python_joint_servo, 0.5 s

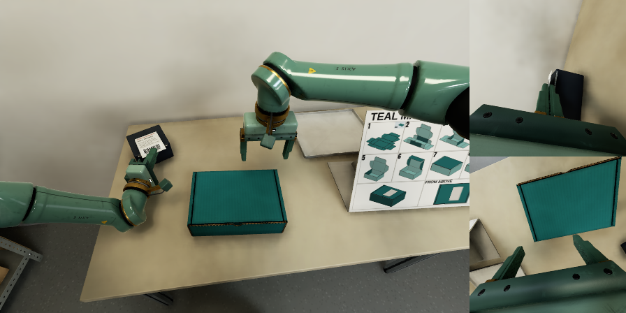R joints 94 21 -98 88 -121 98 35, 494 -76 190, 0 0 -100, -5 100 0, 96. L joints 69 39 -124 85 -23 -84 78, 585 258 91, 100 -6 -3, -4 -2 -100, 0. Torso joints 358. Base. Head 0 50. Camera 136 0 610, 64 0 -77, 0 -100 0
right.servo_j([1.642, 0.367, -1.712, 1.541, -2.117, 1.707, 0.607])
right.gripper.move(0.096)
left.servo_j([1.208, 0.681, -2.168, 1.489, -0.397, -1.469, 1.365])
left.gripper.move(0.000)
torso.move(0.358)
base.move(0.000, 0.000, 0.000)
head.move(0.001, 0.873)

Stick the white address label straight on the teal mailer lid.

left.servo_j([1.223, 0.700, -2.162, 1.534, -0.389, -1.475, 1.338])
